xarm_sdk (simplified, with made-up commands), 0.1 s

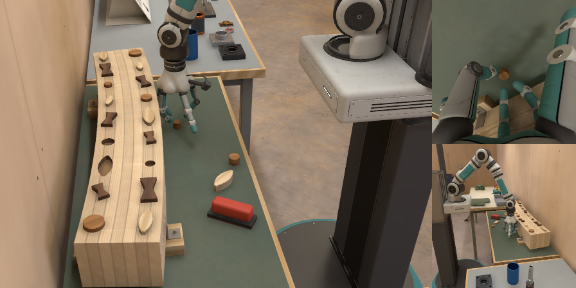R 490 -173 46, 0 0 -100, 100 0 0, 37, tips 0 -26 147, 113 -37 129, 15 21 147, -16 21 147, -113 -37 129. Base. Camera 580 1144 826, -13 -82 -56, -99 15 0
arm.set_servo_cartesian([490.5, -173.5, 46.2, 180.0, 0.0, 90.2])
arm.set_gripper_position(198)
arm.move_thumb(0.0, -26.2, 146.5)
arm.move_index(113.2, -36.8, 128.8)
arm.move_middle(15.4, 21.5, 146.9)
arm.move_ring(-15.7, 21.5, 146.7)
arm.move_little(-113.0, -36.9, 129.0)
base.move(0.0, 0.0, 0.0)

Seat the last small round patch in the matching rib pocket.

arm.set_servo_cartesian([489.2, -173.0, 36.5, 180.0, 0.0, 90.2])
arm.set_gripper_position(175)
arm.move_thumb(0.0, -23.2, 146.5)
arm.move_index(113.1, -36.4, 129.4)
arm.move_middle(13.4, 18.5, 146.9)
arm.move_ring(-13.7, 18.5, 146.7)
arm.move_little(-112.3, -37.0, 128.9)
